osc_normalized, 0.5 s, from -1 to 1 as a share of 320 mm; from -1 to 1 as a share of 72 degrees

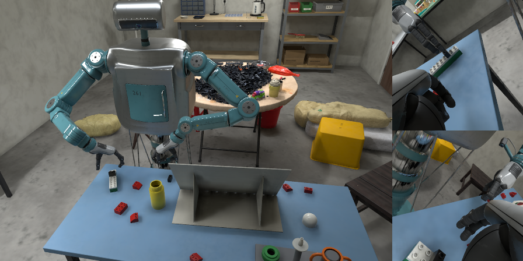R 354 -127 85, -1 0 -100, -44 90 0, 89, tips 15 -9 124, 22 102 125, 5 88 125. L 268 110 63, 0 0 -100, -45 89 0, 27, tips 16 -18 106, 16 -76 108, 6 -44 75. Base. Camera 1246 475 859, -84 -18 -52, -19 98 -3

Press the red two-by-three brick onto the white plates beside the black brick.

[0.022, 0.014, 0.000, 0.000, 0.000, -0.021, -0.81, 0.000, 0.024, 0.003, 0.001, -0.033, 0.002, -0.001, -0.023, -0.001, 0.000, 0.000, 0.000, 0.000, 0.000, 0.000, 0.43, 0.000, 0.000, 0.000, 0.000, 0.000, 0.000, 0.000, 0.000, 0.000, 0.000, 0.000, 0.000]
